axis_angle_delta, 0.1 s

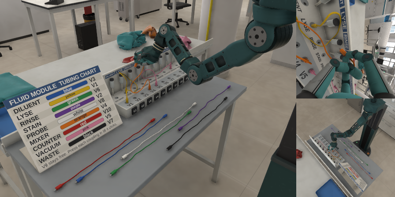R 701 -40 1087, 79 7 -60, 53 -57 63, 16, tips 0 30 105, 8 5 149, -8 5 149. Base. Camera -168 782 1625, 59 -60 -54, -72 -69 0

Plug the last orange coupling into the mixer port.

position: 0.1 -4.5 0.0; rotation: -0.81 -0.33 0.49 9.2; gripper: 0.1; thumb: 0.0 0.0 0.0; index: -1.0 -0.5 -0.6; middle: 1.1 -0.6 -0.7
base: 0.0 0.0 0.0
